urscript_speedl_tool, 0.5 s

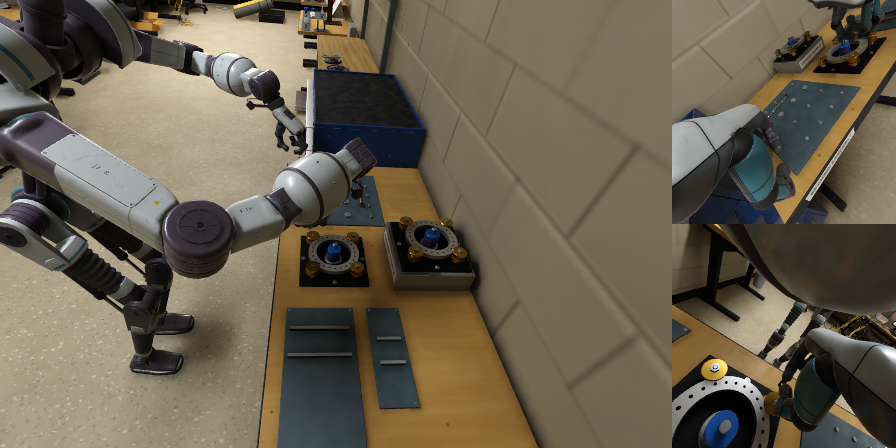R -26 662 727, -1 100 1, -100 -1 -5, 0, tips 24 43 133, 27 70 135, 9 55 81. L -116 650 1125, 0 100 0, -93 0 37, 9, tips 24 -37 133, 27 -79 135, 8 -54 93. Base. Camera 1554, 6 66 75, 100 -8 0

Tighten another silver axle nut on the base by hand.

speedl(in_tool([-0.019, -0.025, 0.044, -0.01, 0.01, -0.79]), a=5) # right
rq_move(255) # right
set_thumb([0.000, -0.003, 0.000]) # right
set_index([0.000, 0.000, 0.000]) # right
set_middle([0.000, 0.000, 0.000]) # right
speedl(in_tool([0.000, 0.000, 0.000, 0.00, 0.00, 0.00]), a=5) # left
rq_move(236) # left
set_thumb([0.000, 0.000, 0.000]) # left
set_index([0.000, 0.000, 0.000]) # left
set_middle([0.000, 0.000, 0.000]) # left
set_base([0.000, 0.000, 0.000])
